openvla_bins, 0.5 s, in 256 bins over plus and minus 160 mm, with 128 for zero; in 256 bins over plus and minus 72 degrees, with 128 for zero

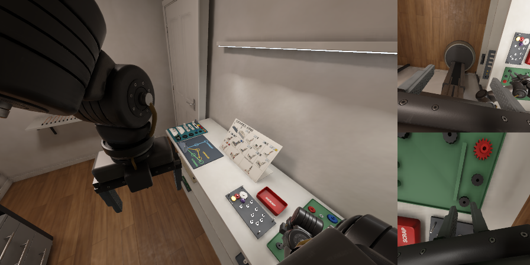R 380 488 587, 0 82 57, -56 47 -68, 26. L -102 128 278, 0 83 56, 92 -22 32, 110. Base. Head -23 34. Camera 799, 0 -82 -57

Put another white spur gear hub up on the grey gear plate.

174 175 60 128 138 135 60 128 128 128 128 128 128 255 128 128 128 128 128
